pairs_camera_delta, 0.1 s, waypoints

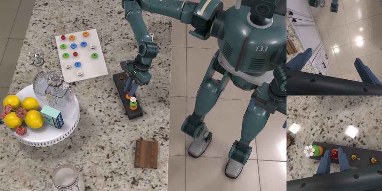R -59 -19 1761, -38 75 54, -65 -63 43, 19. L 406 64 1379, 0 56 83, 84 45 -30, 110. Base. Camera 1526, 0 -56 -83

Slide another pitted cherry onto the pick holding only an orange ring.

R: position x=+0 y=+9 z=+13 rotation rx=-0.1 ry=-0.1 rz=+0.0 grip=-7 | L: position x=+0 y=+0 z=+0 | base forward=+0 left=+0 turn_left=+0.0
